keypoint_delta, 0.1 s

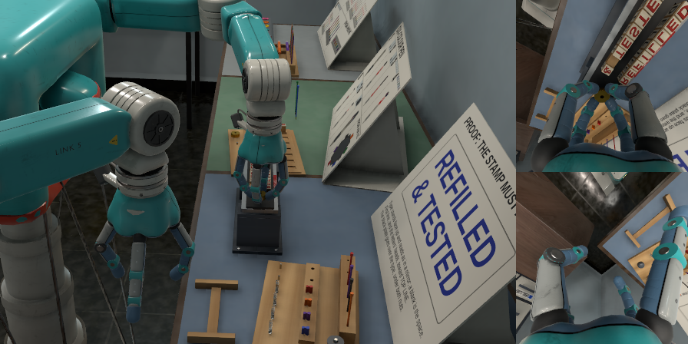R -120 498 618, 0 100 0, 100 0 0, 57, tips 0 -35 123, 96 0 109, 0 35 123, -95 0 110. L 30 566 932, 0 100 0, 23 0 97, 17, tips 0 15 123, 15 0 123, 0 -15 123, -15 0 122. Base. Camera 678, 2 49 87, 100 -5 0

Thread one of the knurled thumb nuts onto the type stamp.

R500500500495500500504500500t500500500i500500500m500500500r498500498 L500506501494500485505500513t500491496i487500494m500513493r512500494 B500500500
